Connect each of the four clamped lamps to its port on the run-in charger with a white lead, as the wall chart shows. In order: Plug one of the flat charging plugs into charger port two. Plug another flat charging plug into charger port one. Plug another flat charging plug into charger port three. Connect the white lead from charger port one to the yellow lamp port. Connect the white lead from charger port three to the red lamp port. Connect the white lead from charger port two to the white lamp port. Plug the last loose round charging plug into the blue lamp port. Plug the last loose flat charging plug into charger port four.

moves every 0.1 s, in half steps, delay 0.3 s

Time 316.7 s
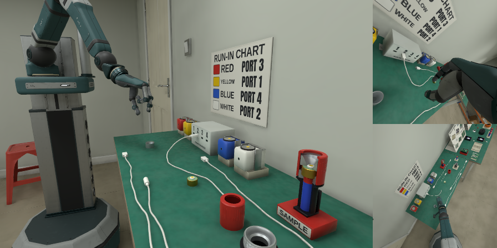C513 R456527423516595473590475465018t515524624i515570625m507543574e375414473

R468514492474476522500
R468534492477476520500
R466556494477478520500
R466584494481480519500
R468600494483484515500
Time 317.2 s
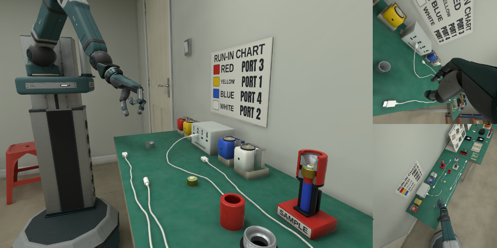C513 R448530421506589454599488490018t515524624i515570625m507543574e373413472

R474594494489490509500
R482574495492494505500
R490540497496496504500
hold
hold
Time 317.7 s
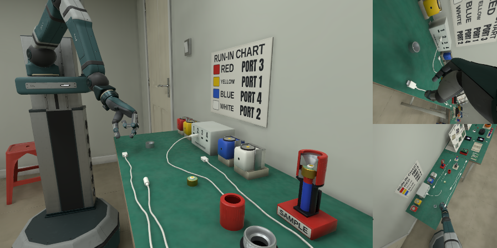C513 R441551419502583444600499503018t515524624i515570625m507543574e380426466

R500498500
hold
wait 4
R500520496
R502538494
R502544494
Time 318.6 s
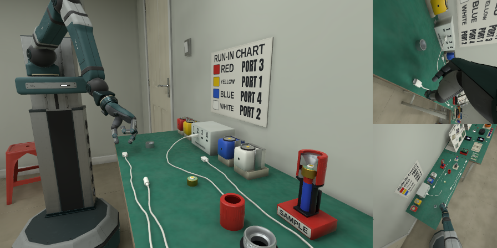C513 R441553419502582443600500504018t515524624i515570625m507543574e381427465

R500538498
R498530500
R498524502
R500514500
hold
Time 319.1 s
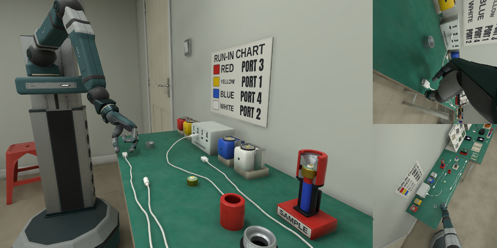C513 R441562418501582443600501504018t515524624i515570625m507543574e384435463

hold
R500502500500500500500t500506500i500496500
hold
Rt500501500i500496500
Ri500495500
Ri501495500
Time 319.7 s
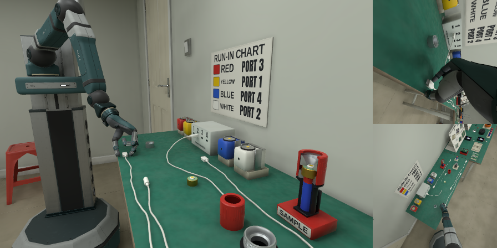C513 R441564418502582443600500504017t515525625i515569625m507543574e384437462

Ri501494500
Ri501493500
R500500500i501493500
Ri501492499
R498500498i501491499
R498500498i501492500
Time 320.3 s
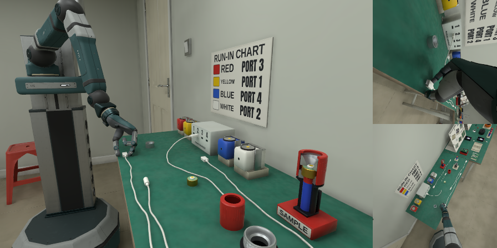C513 R441563418502582443600500504014t515524625i515563626m507543574e384437463

Ri501493500
R500496498t501509498i502491496
R500484498t502525492i504479489m500500497
R500468498t502528491i504478488
R500462500t502520494i503483492m500500497
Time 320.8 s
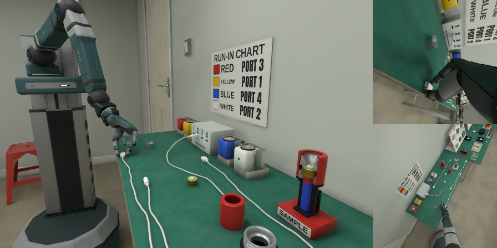C513 R441563418502582443600500504009t515525625i516554626m507543574e384436463

R500464500m500500497
R500478500m500500497
Rm500500497
hold
Rm500500497
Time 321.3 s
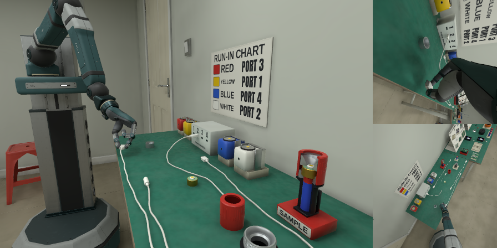C513 R441556418502582443600500504006t515528624i517554625m507543569e382430464

hold
R495490508m500500497
R488470525502500500500
R481446547504498498500
R475428566504496498500t504518495m500501499
R471418574506494500500t504523492i504479490
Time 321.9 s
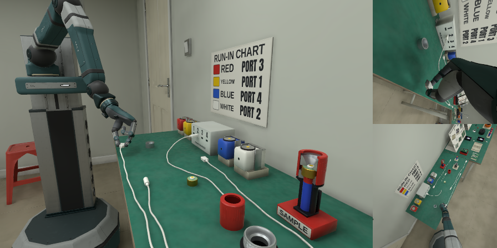C513 R440553420502582443600500504006t515528624i517554625m507543564e381427466

R469414574506494500500t504527490i505476487m500501499
R469414574506494500500t504531488i506472485
R471416576506494500500t505534486i507469482
R471418576508494501500t505537483i508466479
R472416578508494501500t505539481i508465477
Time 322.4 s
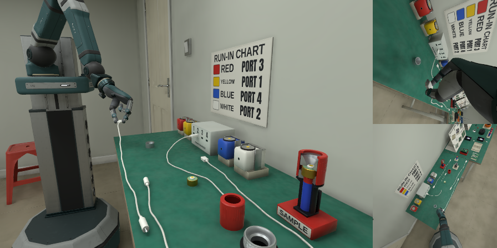C513 R434533438505584447600499508006t516528624i516554625m507545563e370407479

R474418580508492503500
R476420581508490503500i508464477
R486422581510490503500
R502422580512492503500
R534438565512494503500
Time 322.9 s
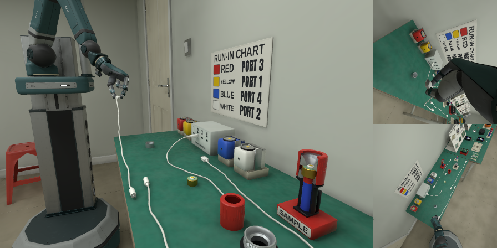C513 R427512458508588452599499515005t516529624i516554625m507545563e350391495

R576466531512500503500
R606498499512504503500t505536483i508465478
R618518478510508503500t504529488i506471484m500501499
R612524470508508501500t504525491i505475488
R609526466506508500500t504529489i506472485
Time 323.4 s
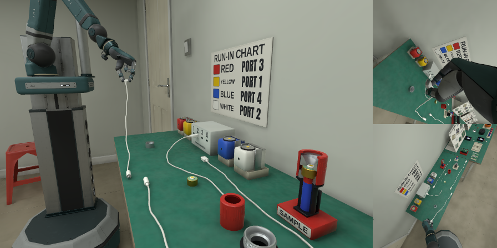C513 R439500469508592461598499517005t516529624i516554625m507545563e347389499

R607530463506508498500t504533486i507468481
R609538464506508498500t505536483i508464477
R605542463506508498500t505538482i509463476
R599546463504506500500
R595550467504506500500
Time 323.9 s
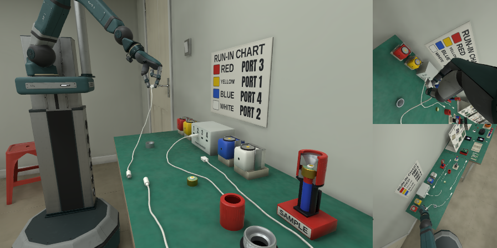C513 R467508460504594467599500510006t516529624i516554625m507546562e370403492

R594556471504506498500
R594562475504506498500
R594566477504504498500
R587568482504504498500
R573566489
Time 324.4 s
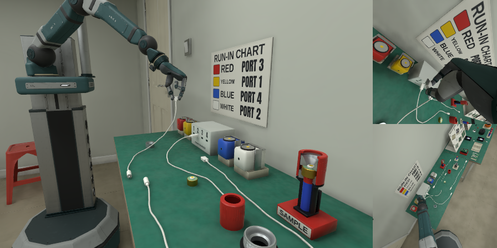C513 R491522452500596472600501505006t516529624i516554625m507546562e390426485

R554560496500500498500
R534550500
R518536501
R508518501t504536483i508465478
Rt503529488i506471484
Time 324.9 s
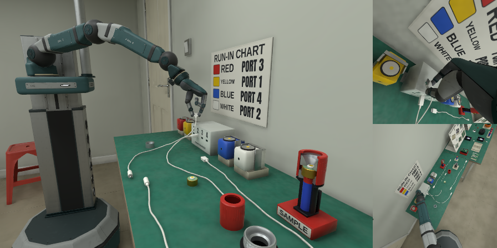C513 R508537449499597474600501503006t516529624i516554625m507546562e400454483

Rt502522492i504477489m500500499
Rt501517495i503482492
Rt502517495
Rt502515496i499484493m500500501
R500500502500500500500t505511497i493488494
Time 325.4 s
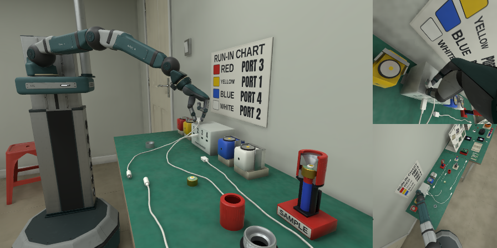C513 R509540449500597474600500503006t516529624i520555626m507546561e401457483

R500500500502502500500t506508499i493490496
R500500500506508498500t506506499i498493498
R498502498512516499500t502506499i500495499m500499501
R498502496518524497500t500505499i501496499
R500502496522530498500t498504499m500499502
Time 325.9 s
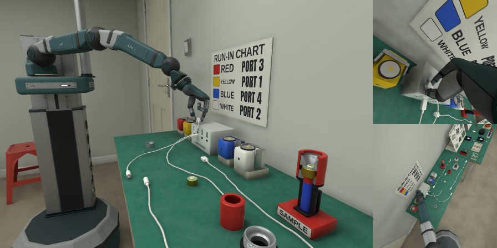C513 R509540450500597476600500501008t518527624i516555625m507546562e401457483

R500502496524530498500i501496498m500499503
R500504496522532498500t499503499
R498504496522532496500m499500503
R498502496523532494500i500497499
R498498496521532491500
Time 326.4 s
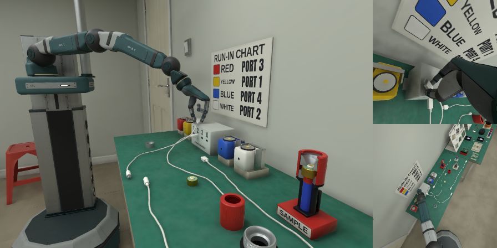C513 R509541450499600494597500476008t516527624i517555625m507544566e401460482

R498500496521532489500m500500501
R498500496521530489500
R498500496521530489500
R496500496521530487500
R494502496519530485500t500503500
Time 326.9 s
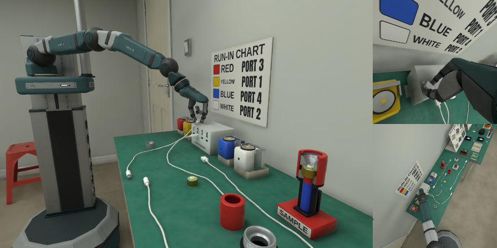C513 R509541449508599513587500450008t516527624i516555625m506544568e400457480

R494502498519530483500
R494502498519528481500t500503500i500498500
R494502498519528481500
R494502498519528479500t501504499i501496499
R492504497520526477500i501494498
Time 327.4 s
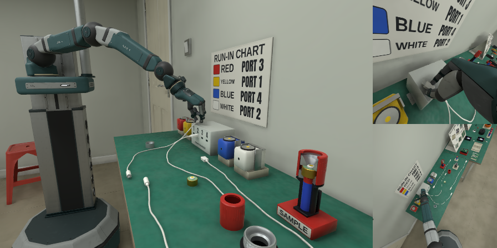C513 R509541449526593526571500429007t516528624i516555625m506544568e399452480

R494502498518524475500
R494502500518522473500
R494506500518522473500
R494506500516520471500
R494506500516518469500
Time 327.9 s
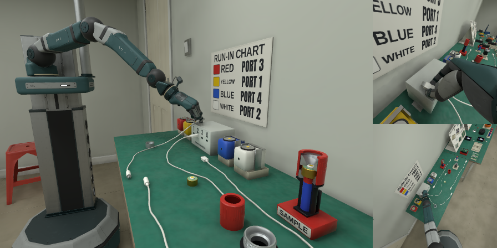C513 R508541449551580532553500415008t516527624i516555626m506544568e398448480

R494506502516516467500t500506499i501496499
R494506502516514467500
R496506502514512467500t500506499i501495499
R496506500514510467500t500506499i501493498m500500499
R496508500512508471500t500507499i501492498
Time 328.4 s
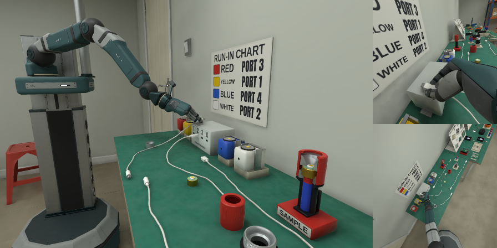C513 R507542449575558532539500408007t516528624i516556626m506544568e398450479

R498506500510506479500t500508498i501491497m500500498
R500504500505502488500m500500498
R500502500t501506499i501493498
R500504500t501505499i501495499
Rm500500501
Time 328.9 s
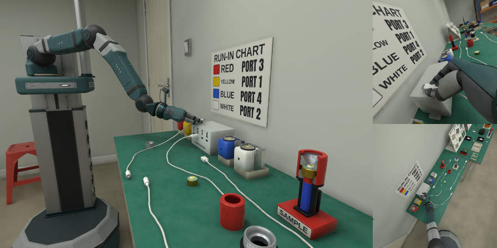C513 R507542449587538531533501406006t516529624i516554626m506544566e399456479

R500504500500500500500m500500502
Rt500505499
hold
hold
Rt500508498i501491497m500500501
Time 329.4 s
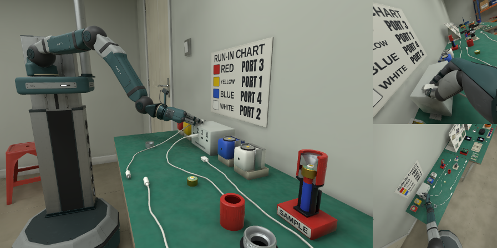C513 R508543449588537531533501406007t516528625i517555627m506544567e399457479

Rt500516496i502483494
Rt502526491i505474487m500500499
R496498498t503535485i507466480m500500497
R484488495t504537484i508465479
R467478488500502502500t503534486i507468482m500500497
R447478480498504504500t502527490i505475487m500500497
R432488475498506506500t502520494i504481492
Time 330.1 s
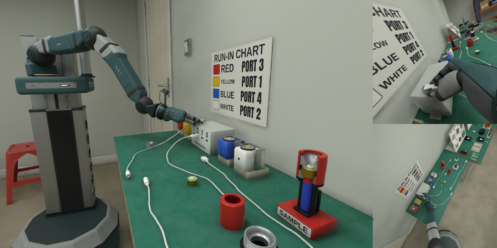C513 R507543449587538531533501406006t516529624i516554626m506544566e399456479

R428498473498506506500t502523492i504477490m500501498
R432504473498506506500t502527490i505474487m500501499
R447524478500506506500t503530488i506470484
R465544486500504504500t504532486i507467481
R484556495t504531487i506468482
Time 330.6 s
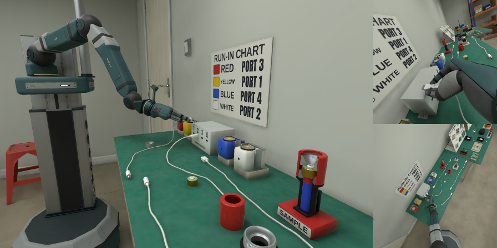C513 R492540443587541526528500404006t516529624i516555626m506545562e395445475

R496550498t503524491i505475488
R500530500t502518495i503483493
hold
hold
hold
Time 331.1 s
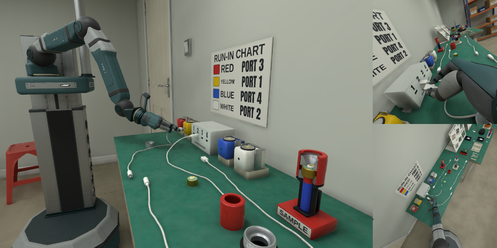C513 R486550441587544524526501403006t515528624i516554626m506545562e396452473

hold
hold
hold
hold
hold
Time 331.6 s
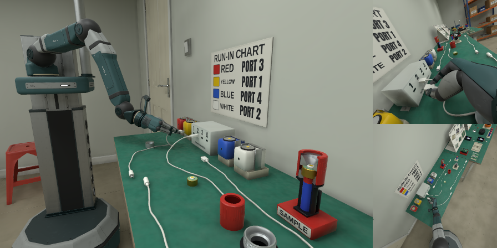C513 R486551441587544524526501403007t515528625i516554626m506545562e396452473

R520508503502498506500
R538512507505496510500
R543512509505496510500t502520494i503481492
R533506510t503524492i504477490
R524502508500498502500t504527490i503474487
R518500505500498500500t505520494i499480491
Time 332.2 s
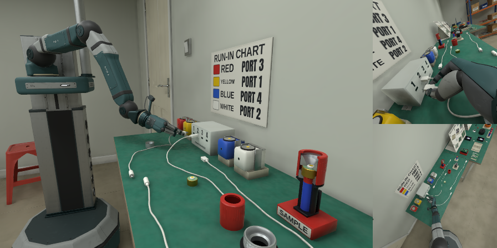C513 R492553442584547527528504404007t515528624i519554626m506545562e397454474

R514498505500498500500t506517495i502482492
R512500505
R510498503t504520494i502480492
Rt505523492i504477489
Rt506526491i503472486
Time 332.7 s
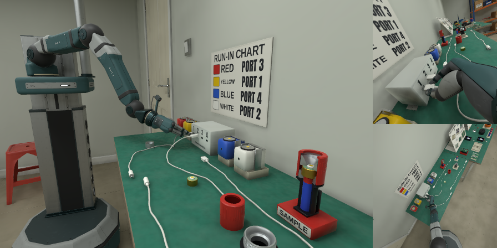C513 R496553444583548528529505405007t515529624i516555626m506545562e398456475

Rt505529489i502468484
R504500504t506532487i505465481
Rt507538483i508460476
R508502505500500502500t509539481i509458473
R511500509502498504500t510539481
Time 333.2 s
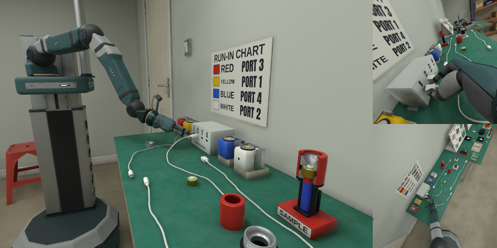C513 R497553444583548528530505405005t511531624i517555626m506545562e398456475

R515500513504498506500
R521500515506498506500
R519502513504498506500
Rt520534484
R498506506500500498500t522530487i507465476
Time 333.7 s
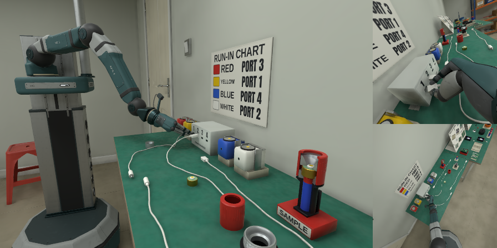C513 R498553445581550530530508405000t501536621i517553626m506545562e398455476

R490496495497500492500t511511496i501497499
R486498493495500492500t508508497m500499501
R490502493496500494500t505477512i495526515m500497506
R494500494498500496500i495526513m500497511
hold
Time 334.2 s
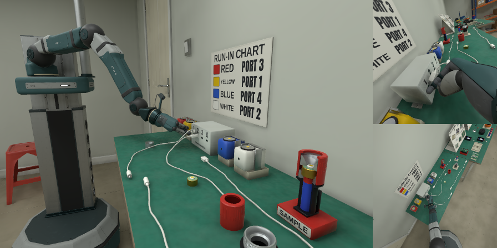C513 R498553446582549530531506405000t512561612i522525612m506547563e398456476

R500500500500500500500m500500506
R502500504502500502500t505489505m500500502
Rt506490504i498511505
Rt506493504i498511505
R500500500t507496504
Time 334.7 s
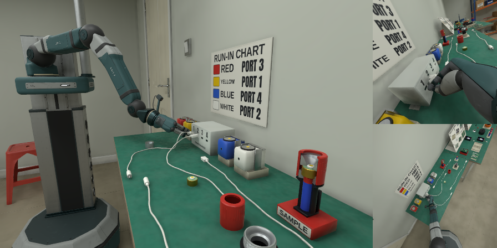C513 R498553445583548529530506405000t509549620i519537619m506544574e398456476

hold
Rt507497503i498509504
Rt507497501i498509504
Rt509513494i501493496m500500498
Rt511530486i505477485m500500497
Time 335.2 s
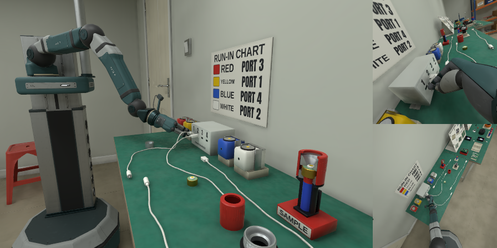C513 R498553445582548529530506405000t508549622i519540621m506544575e398456476

Rt512535481i507472479m500500497
Ri506476481m500500497
Ri505479483m500500497
Ri504485488m500500497
Ri503489491m500500497
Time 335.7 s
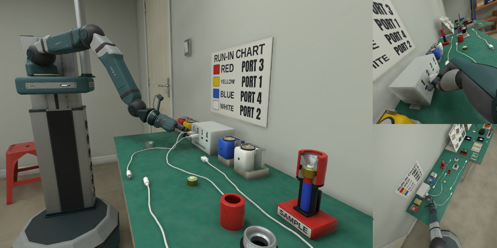C513 R498553445582548529530506405000t507556620i521529615m506547573e398456476

Ri503488490
Rm500499497
Ri503487489
Rt512526484
Rm500498497
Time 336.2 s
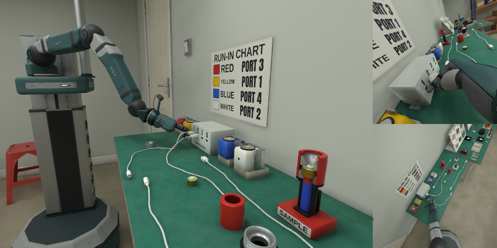C513 R498553445582548529530506405000t507559619i521528614m506551571e398456476

hold
hold
hold
hold
hold
hold
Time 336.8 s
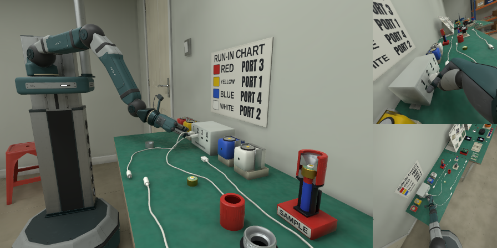C513 R498553445582548529530506405000t507559618i521527614m506551571e398456476

hold
hold
hold
hold
R498498500m500499499
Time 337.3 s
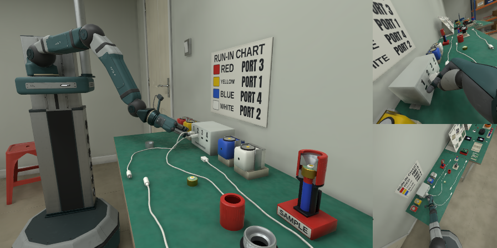C513 R498553445582548529530506405000t507560618i521527614m506551571e398456476

R486490501t511520489i502492494m500498499
R472480500498500502500t508502499i499507504m500496501
R460464501493498508500t508483505i496524510m500495503
R454452503489494517500t507478506i495526510m500496501
R450442504486492523500i496525509
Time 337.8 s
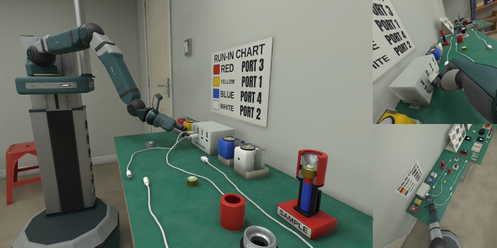C513 R495551445582549529530506405000t508559618i521529615m506551572e397453476

R450438502484490527500t505486504m501496501
R456442503486490525500
R466454504489490519500t507491503i498511504
R480474503493494512500
R492490501
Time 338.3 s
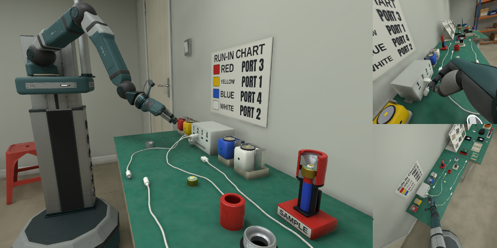C513 R482538445570566528536501407000t508545621i518546622m506544574e390432477

hold
hold
hold
hold
hold
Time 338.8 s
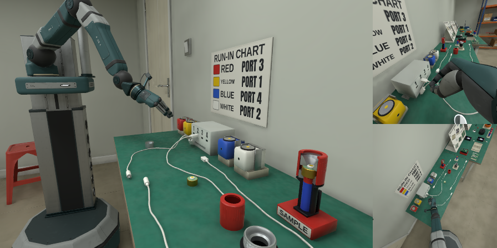C513 R479535446566570527538500408000t513539624i516555625m507543574e387427477

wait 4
R501518484502504500500t500494500i499506500
R500540466502506498500
R498560450502510496500
R494566441500512494500
R494560447500510494500
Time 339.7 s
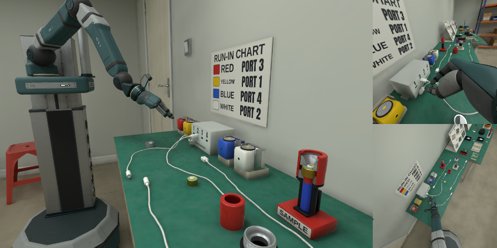C513 R480539443566570527536501407004t515533624i516560625m507543574e389430475

R493544457500508496500
R494524475500506496500
hold
R498500496
hold
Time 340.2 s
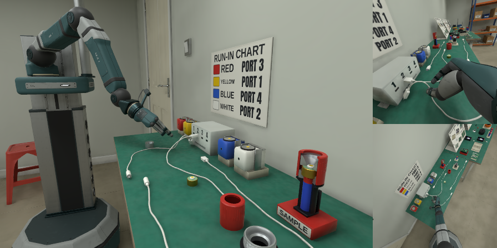C513 R479551432571567522529500404006t515532624i515562625m507543574e391443469

hold
hold
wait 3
R498520496502502498500
R498540494
R502550494502502496500
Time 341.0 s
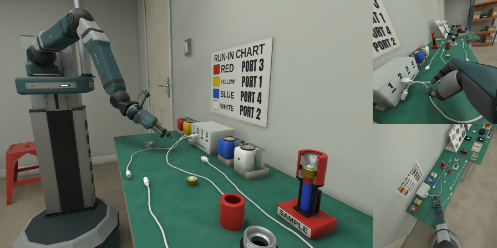C513 R479551431571567522529500404006t515532624i515562625m507543574e391443469

R506544494500502496500
R514530497500500496500
R522516498
R524506500
R520504503500498500500
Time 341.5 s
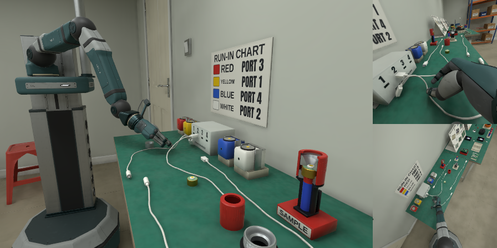C513 R480561430573564521527501404006t515532624i515562625m507543574e393453467

R512500503
hold
R500500500
hold
hold
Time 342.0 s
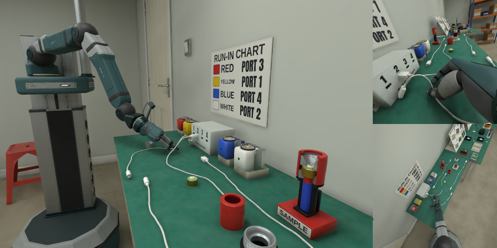C513 R484562430574564522528500404006t515532624i515562625m507543574e394456468

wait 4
Rt500504500i500495500
hold
Ri501494500
Rt500503500i501494500
Rt500503501i501495500
Rt500503500i501494499
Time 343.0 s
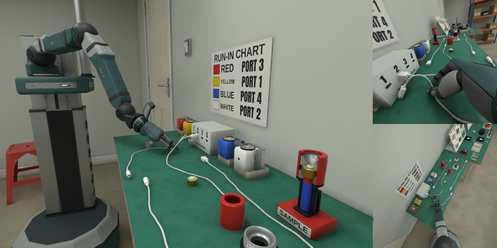C513 R484562430574564522528500404001t515535624i516558626m507543574e394456468

Rt501505500i501494499
Rt500506500i500494499
Rt500507499
Rt500506499i500497499
R498498502t501508497i501492497m500500499
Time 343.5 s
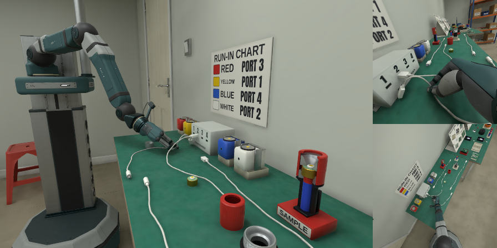C513 R484562430574564522528500404000t515537625i517552626m507543574e394456468

R491490507498496506500t502513495i503486495m500500497
R481478515495492514500t502517493i503483493
R475466518493490520500m500500497
R470460522492488522500t501516494m500500497
R470456526490484523500m500500497
